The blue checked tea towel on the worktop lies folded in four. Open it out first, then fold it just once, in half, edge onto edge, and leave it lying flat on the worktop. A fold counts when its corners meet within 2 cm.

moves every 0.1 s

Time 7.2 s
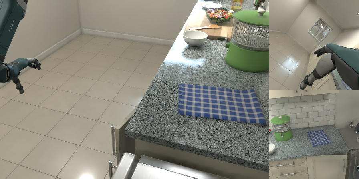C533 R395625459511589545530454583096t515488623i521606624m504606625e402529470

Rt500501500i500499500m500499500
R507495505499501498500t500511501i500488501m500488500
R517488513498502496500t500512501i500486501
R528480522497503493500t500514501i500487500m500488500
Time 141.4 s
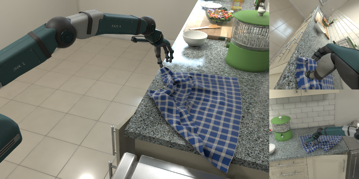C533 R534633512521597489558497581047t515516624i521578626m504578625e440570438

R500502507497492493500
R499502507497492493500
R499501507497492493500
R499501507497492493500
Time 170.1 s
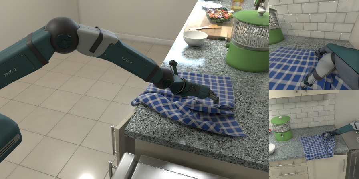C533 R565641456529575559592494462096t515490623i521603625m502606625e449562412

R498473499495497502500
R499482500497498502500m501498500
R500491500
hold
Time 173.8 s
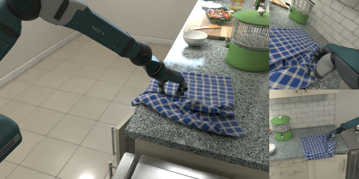C533 R532633448505598520599493509036t515522624i521573625m504573625e430538408

R488504529508502499500
R489504529507502500500
R489505529507502500500
R488505529508502500500
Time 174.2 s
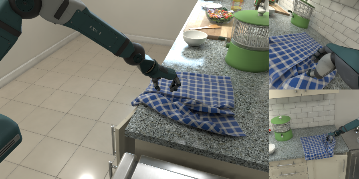C533 R528634460506595530600492505036t515522624i521573625m504573625e429538411

R487505528508502500500
R489504524507502501500
R493503515
hold
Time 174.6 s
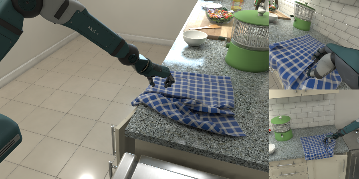C533 R524636469506592538600493502036t515522624i521573625m504573625e428539414

hold
R500500501
R500501501501500499500i500501500
R501504500502501498500t500504500i500498500m500499500
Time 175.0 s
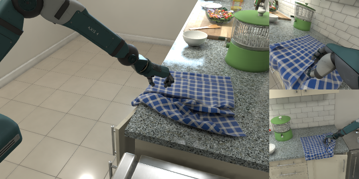C533 R524636470507592539600492501036t515522624i521573625m504573625e428539415

R501509500504503498500t500501500
R501512499505503498500t500506500i500496500m500498500
R501514499505503497500t500499500i500501500m500501500
R500514497504502498500i500501500m500499500
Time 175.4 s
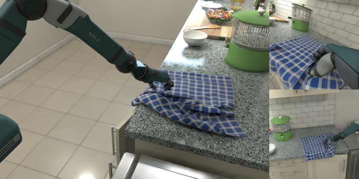C533 R524641469512589544599488497031t515525624i521571625m504572625e430540415

R499515497502502499500
R499515496m500499500
R500514497
R500509498
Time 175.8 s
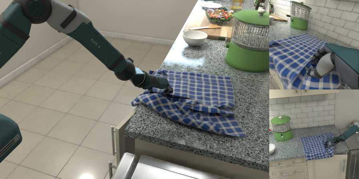C533 R524647468513588545599488495033t515523624i521571625m504571625e433543416

R500504499
hold
hold
Rt500504500i500496500m500496500
hold
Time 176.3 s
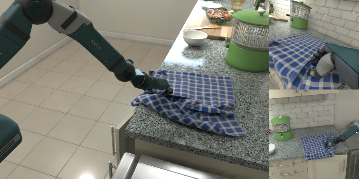C533 R524647468513588545599488495032t515523624i521571625m504570625e433543416

Rm500496500
Rt500503500i500496500m500496500
Rt500503500m500496500
Ri500496500m500496500
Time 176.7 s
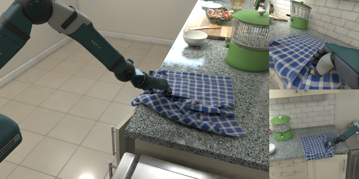C533 R524647468513588545599488495022t515528624i521565625m504565625e433543416

Rt500503500i500496500m500496500
Rt500503500i500496500m500496500
Rt500503500i500496500m500496500
Rt500503500i500496500m500495500
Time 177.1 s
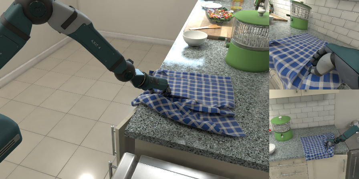C533 R524647468513588545599488495014t515531624i521561625m504560625e433543416

Rt500503500i500496500m500495500
Rt500499500i500496500m500495500
Ri500496500m500495500
Ri500496500m500495500
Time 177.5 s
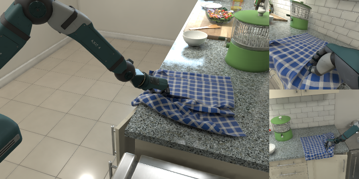C533 R524647468513588545599488495008t516532624i521556625m504554625e433543416

Ri500495500m500495500
Ri500495500m500495500
Ri500495500m500496500
Ri500495499
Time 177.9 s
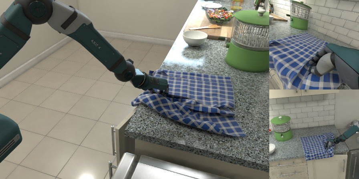C533 R524647468513588545599488495003t515531624i521551626m504548625e433543416

Rt500507499i500495498m500498499
Rt502521493i499487494m501494496
Rt504534485i498481489m501489493
Rt505538480i496479487m501487492
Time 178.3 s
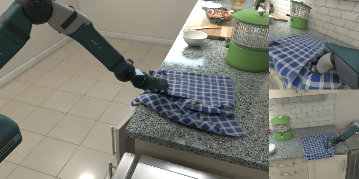C533 R524647468513588545599488495000t515536623i522543623m505546624e433543416

Ri496481488
Rt506536480i496478486
hold
R500497500
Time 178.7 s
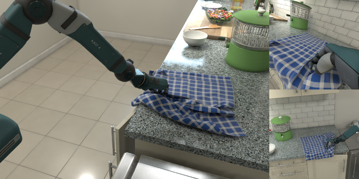C533 R524647468513588545599488495000t514539623i521544623m504546625e433543416

R500489500500500499500
R499481499500499498500
R497477498499499498500
R496477498499499499500
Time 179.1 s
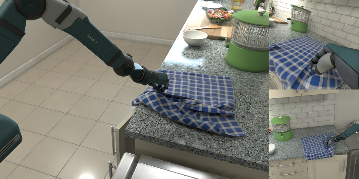C533 R524640467514588545599486496000t514539623i521544623m504546625e430540415

R496478497498498499500
R497478496497498500500
R498479496497498501500
R499483496498499501500
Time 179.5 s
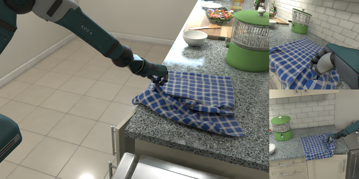C533 R522631466513590542599486499000t514539623i521544623m504546625e425535412

R499490498
hold
R500500500
hold
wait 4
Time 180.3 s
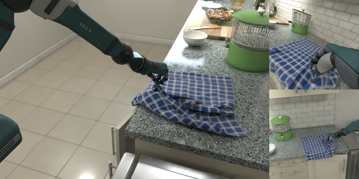C533 R522630465513590541599486499000t514539623i521544623m504546625e424534411

R498487493499500500500
R496474485497500501500
R492464477497501501500
R489463472496501501500
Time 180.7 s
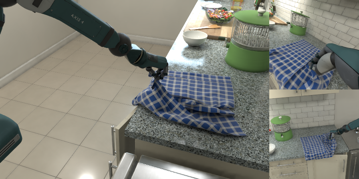C533 R520619459513592538599487499000t514539623i521544623m504546625e418530408

R486468467496502502500
R485475462495502502500
R481485458495503502500
R478494455495504502500
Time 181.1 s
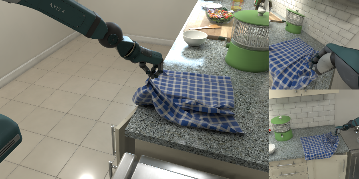C533 R513610443512594532599488496000t514539623i521544623m504546625e407523400

R477502455496504502500
R478509458496504502500
R478516460496504502500
R478521462496504502500
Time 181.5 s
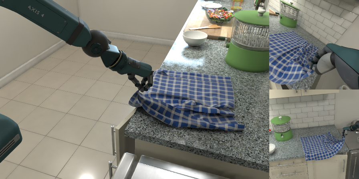C533 R504615426512596527599490491000t514539623i521544623m504546625e398520395

R478524463497504502500
R479527464497505502500
R481531466497504502500
R482533468497504502500
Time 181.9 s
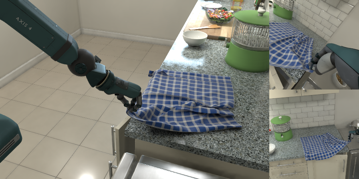C533 R495626412511597523599492485000t514539623i521544623m504546625e395519393

R485530472498504501500
R488523478498503501500
R493513487i496477486
R497505494
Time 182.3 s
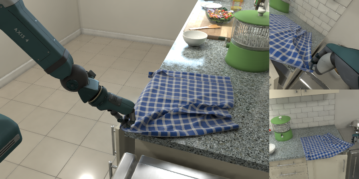C533 R491634405511597520598493482000t514540623i521544624m504546625e398520392

Rt507536480
hold
hold
Ri496476485
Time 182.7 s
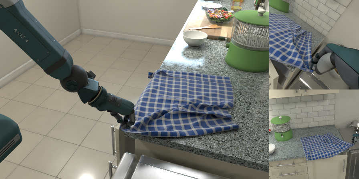C533 R491634405511597520598493482000t514540623i521544624m504546625e398520392

hold
hold
hold
hold
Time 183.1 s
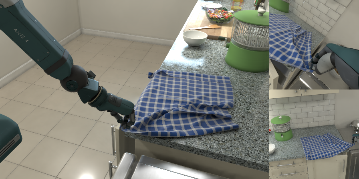C533 R491634405511597520598493482000t514540623i521544624m504546625e398520392

hold
hold
R497509501
R494518502
R492524503
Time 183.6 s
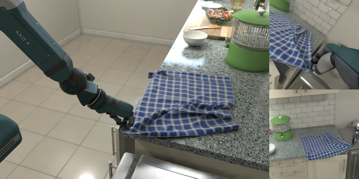C533 R490638405511597520598493482000t514540623i521544624m504546625e401521392

R492523504500499500500
R492523503
R494521502
R497513501
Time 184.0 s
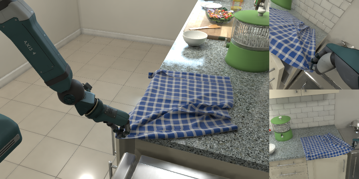C533 R487647406510597520598493483000t514540623i521544624m504546625e408523393

hold
R500500500
hold
hold
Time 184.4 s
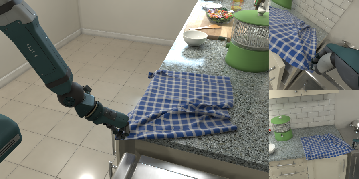C533 R487648407510597520598493483000t514540623i521544624m504546625e409524393

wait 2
Rt506535481i496477486
Rt505525488i498489494m501495495
Rt502503498i500508500m500512500
Rt501485502i500522502m500519501
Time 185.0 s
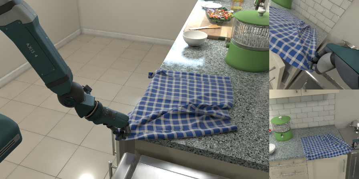C533 R487648407510597520598493483000t515541622i522548625m505550625e409524393

Rt500480503i500520501m499516500
Rt500483502i500517501m499514500
Rt500493500m500507500
hold
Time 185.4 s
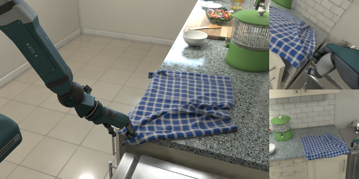C533 R487648407510597520598493483031t515523624i521569625m504569625e409524393

hold
hold
hold
hold
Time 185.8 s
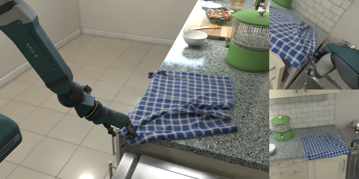C533 R487648407510597520598493483032t515523624i521570625m504570625e409524393

hold
R500487500t500504500i500496500m500497500
R500475500t500512500i500488500m500488500
R503466501i500488500m500488500
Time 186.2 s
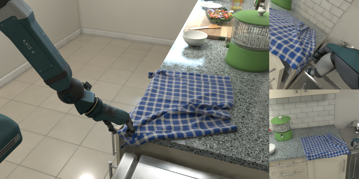C533 R487644407510597520598493483023t515527624i521566626m504566626e404522392

R509467502499499500500t500503500i500498500m500499500
R525474505499498500500t501510497i499492497m500497498
R540482507498497501500t500503500i500497500m500497500
R549490508498497501500
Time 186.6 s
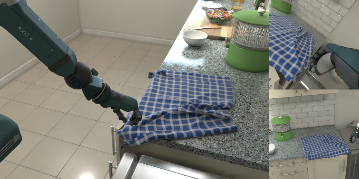C533 R496633408510598519599493486005t516538623i521556624m504559625e401521392

R551493509498497501500i500502501m500500501
R552493510498497501500t501511496i499492497m500496498
R554492510498497500500t500501500i499500500m500499500
R555495511498497500500t500498501i500501500
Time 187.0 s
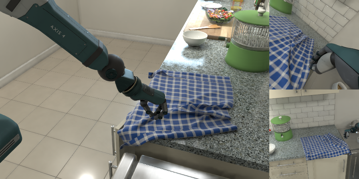C533 R517630412507598516599495490000t516541622i521554624m504555624e415526394

R555497511498497500500i501503501m500502501
R553497511498497500500m500501500
R553497511499498500500
R552500511499498500500
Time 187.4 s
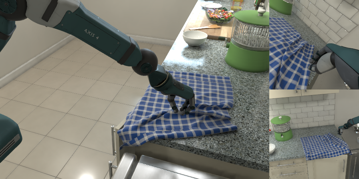C533 R539628416504599514600496494005t515537624i521557625m504557625e430536397

R553504512
R551509513500498499500
R549513513
R548516513
